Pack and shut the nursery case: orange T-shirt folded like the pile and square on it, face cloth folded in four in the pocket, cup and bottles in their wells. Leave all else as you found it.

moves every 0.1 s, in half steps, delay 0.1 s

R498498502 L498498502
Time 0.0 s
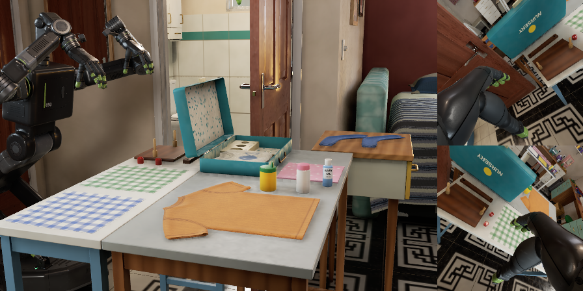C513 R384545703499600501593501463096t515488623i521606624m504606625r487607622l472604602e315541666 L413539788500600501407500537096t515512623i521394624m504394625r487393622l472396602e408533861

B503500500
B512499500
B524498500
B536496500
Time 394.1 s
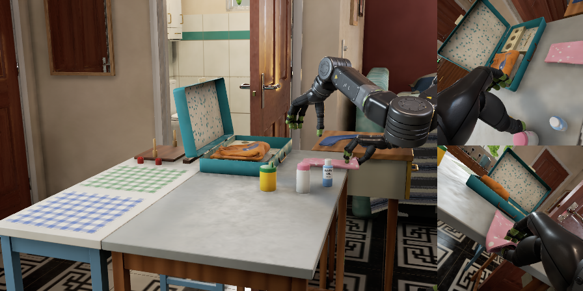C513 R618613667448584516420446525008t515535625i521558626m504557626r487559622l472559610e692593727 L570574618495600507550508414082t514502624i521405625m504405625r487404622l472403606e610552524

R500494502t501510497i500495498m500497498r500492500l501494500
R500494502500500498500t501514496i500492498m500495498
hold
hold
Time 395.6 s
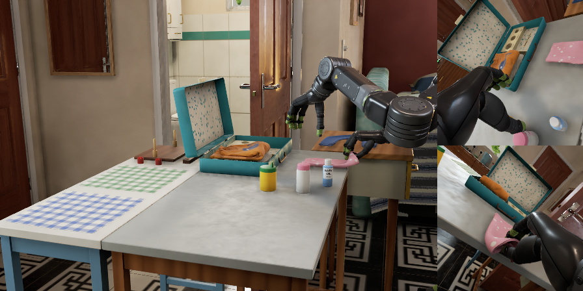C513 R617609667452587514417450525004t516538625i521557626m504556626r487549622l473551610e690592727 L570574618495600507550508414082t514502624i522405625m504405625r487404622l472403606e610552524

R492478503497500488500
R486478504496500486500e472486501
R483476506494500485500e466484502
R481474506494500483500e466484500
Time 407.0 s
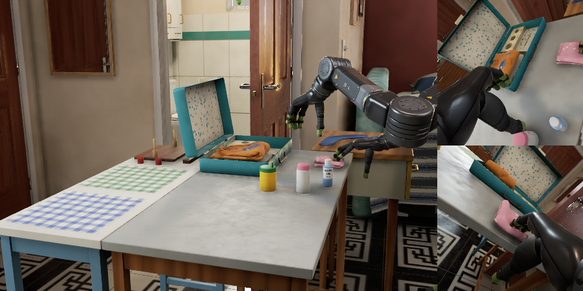C513 R619619666460591513414458530096t515488623i521602625m504606626r487606622l472604602e694596724 L570574618495600507550508414082t514502624i521405625m504405625r487404622l472403606e610552524

R523504493
R523504493
R523506493m500499500
R521506494i499492502
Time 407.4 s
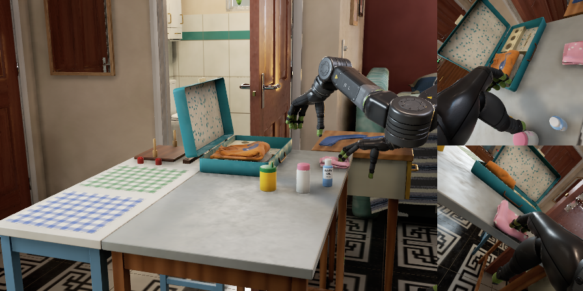C513 R623618665460591513414458530096t515488623i521600626m504605626r487606622l472604602e696597723 L570574618495600507550508414082t514502624i521405625m504405625r487404622l472403606e610552524

R519504494i499491502
R519504494r500500499
R517504494i500491502m500499500
R516504496
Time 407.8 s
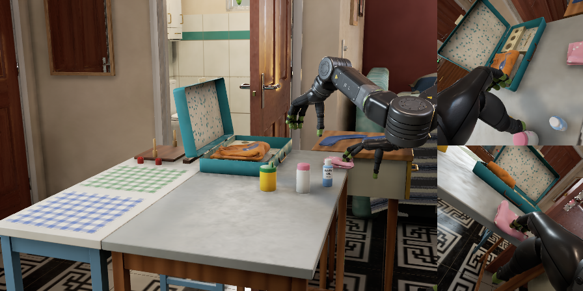C513 R626618664460591513414458530096t515488623i520600626m504605625r487606621l472604602e697598723 L570574618495600507550508414082t514502624i521405625m504405625r487404622l472403606e610552524

R512504497m501500500
Rr501500501
Rr500500501
Ri500493501
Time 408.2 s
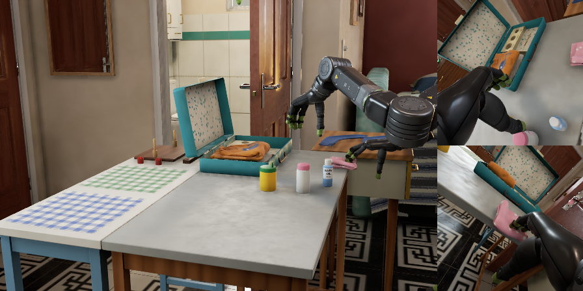C513 R627618663460591513414458530096t515488623i521599626m504605625r487607621l472604602e698598722 L570574618495600507550508414082t514502624i522405625m504405625r487404622l472403606e610552524

Rm500501500
Rt500503501i500495501m499497500r500497500l500498501
R498504502500498504500i500499501m499499500r500492500l501495503
R493504505503496510500t500507502i500497501m500498501r500491500l501494504
R491504507505496511500t500503501i501502499m500495500r500497500l500499501
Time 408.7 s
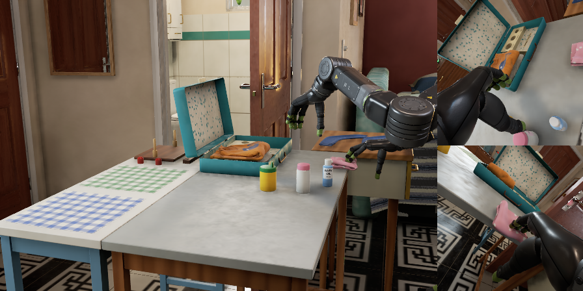C513 R627618663457589514416454529096t515491624i520599626m504604625r487601622l472600604e698598723 L570574618495600507550508414082t514502624i521405625m504405625r487404622l472403606e610552524

R489502509505496509500t500507500i501503499m500492500r500495500l500496502
R489502507503498510500t500510500m500489500r500495500l500496502
R487500508501498512500t500501500i500498500m500500501r500496500l500497502
R489498505501498510500t500505501i500492501m500499500r500496500l500497501
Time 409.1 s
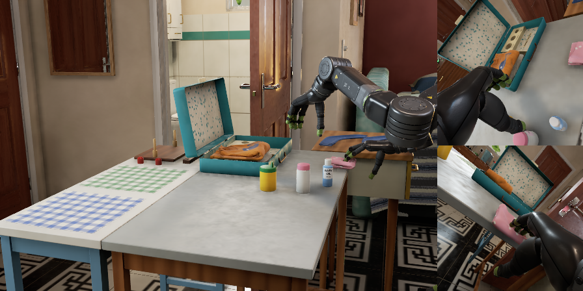C513 R624619664450585516419448526085t515500625i521602625m504596625r488596621l472597606e699597724 L570574618495600507550508414082t514502624i521405625m504405625r487404622l472403606e610552524

R491496505503496508500t500502500i500495500m500496500r500496500l500498501
R491494505503496506500t500509500i500492500m500489500r500490500l500494502
R491494505501496506500t500507499i500490500m500488500r500488500l500492501
R491494505501498506500t500508499i500489500m500488500r500488500l500489501
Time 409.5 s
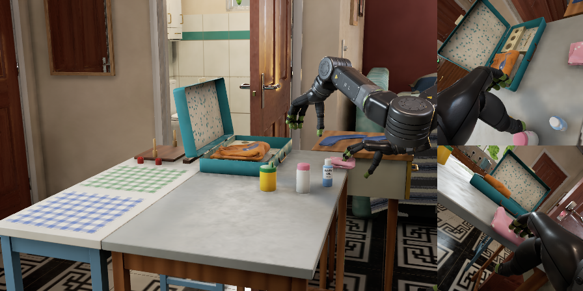C513 R622618665445582515421443523070t515506625i521591626m504589626r488586621l473588609e699596726 L570574618495600507550508414082t514502624i521405625m504405625r487404622l472403606e610552524

R493494505501498506500t500509500i500489500m500488500r500488500l500488500
R492492503500498502500t500510500i500489500m500488500r500488500l500489500
R492490503500498496500t500510500i500489500m500487500r500488500l500489500e487492508
R493488505497500492500t500509500i500488500m500487500r500489500l500490500
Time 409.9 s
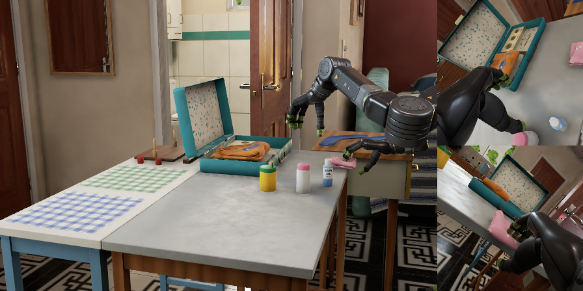C513 R620616666443581515422441521049t515515625i521580626m504577626r487574622l473575609e699595727 L570574618495600507550508414082t514502624i521405625m504405625r487404622l472403606e610552524

R493488505497500492500t500510500i500487500m500487500r500494500l500495500
R493488505497500492500t500510500i500486500m500493499r500495500l500495500
R494490503t500511500i500492500m500493499r500495500l500495500
R494492503500500496500i500492499m500493499r500495500l500495500
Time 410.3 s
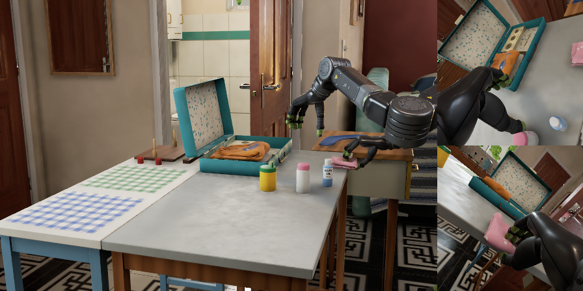C513 R618614667448584514419446522022t515528625i521565626m504565626r488564622l472566609e696594728 L570574618495600507550508414082t514502624i521405625m504405625r487404622l472403606e610552524

R496492500i500492499r500495500l500495500
R496492500t500505499m500494499r500495500l500495500
R498494500t500503499i500498499m500498499r500494500l500494500
R498494502t501508498i500496499m500498499r500494500l500495500
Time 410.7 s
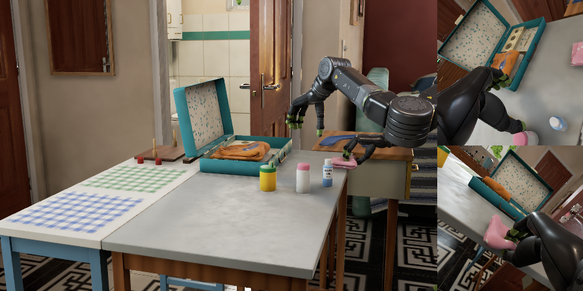C513 R617613667448585514418447522012t515533625i521559626m504560625r487559622l472561609e695594728 L570574618495600507550508414082t514502624i521405625m504405625r487404622l472403606e610552524

R498494502500500498500t501512497i499494498m500497499l500496500
Rt501512497
R500496502
Rt501510497i500493498m500496499r500498500l500499500
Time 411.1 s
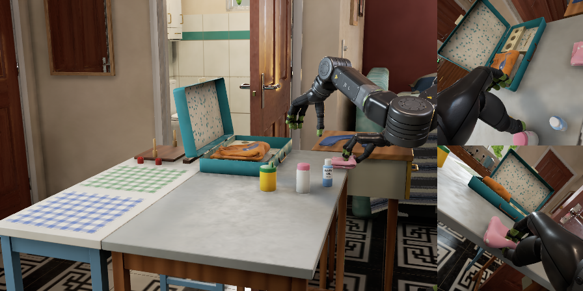C513 R617612667449585514418447522008t515536624i521559626m504559625r487555622l472556609e694594728 L570574618495600507550508414082t514502624i521405625m504405625r487404622l472403606e610552524

hold
Rt501511497
Rr500498499l500499500
Ri499492498
Rm501496498
Rt501511496
Rt501512496i500492497m501495498r500498500l500499500
R500496502
R500490502
